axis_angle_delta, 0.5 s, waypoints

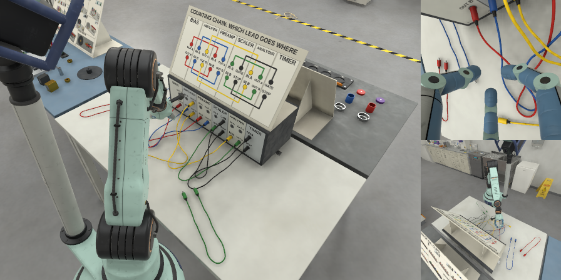R 434 402 131, 43 42 -80, -63 -49 -60, 31, tips 0 -23 146, 20 12 147, -20 12 147. Base. Camera -130 -355 925, 52 46 -72, 66 -75 0

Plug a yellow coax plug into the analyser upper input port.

position: -7.6 1.7 -3.8; rotation: 0.25 -0.09 0.97 30.2; gripper: 3.0; thumb: 0.0 0.0 0.0; index: 0.0 0.1 0.0; middle: 0.0 0.0 0.0
base: 0.0 0.0 0.0
